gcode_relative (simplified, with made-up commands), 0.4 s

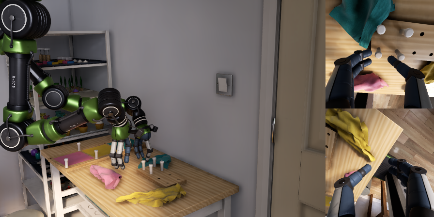R 319 -366 965, 0 0 -100, -82 -57 0, 38, tips 0 -28 145, 12 27 146, -12 27 147. L 553 -141 862, 0 0 -100, -1 -100 0, 36, tips 0 27 146, 12 -26 147, -12 -26 147. Base. Camera -204 -1303 1383, 59 78 -21, 80 -60 -3

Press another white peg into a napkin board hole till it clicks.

T2 G91 G1 X-0.1 Y0.8 Z-19.5 A0.0 B0.0 C0.0 S35.9
